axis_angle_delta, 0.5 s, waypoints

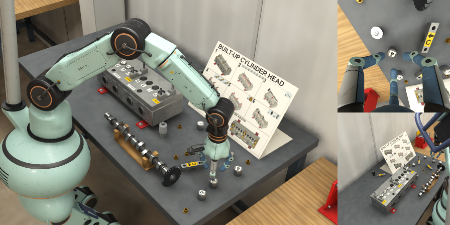R 306 -481 897, 0 1 -100, 76 65 1, 46, tips 0 -31 146, 27 16 146, -26 16 147. Base. Camera -476 -1208 1988, 49 61 -62, 79 -62 1

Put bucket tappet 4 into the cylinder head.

position: 0.0 -0.5 -4.8; rotation: -0.97 -0.23 0.02 0.6; gripper: 4.5; thumb: 0.0 0.0 0.0; index: 0.0 0.0 0.0; middle: 0.0 0.0 0.0
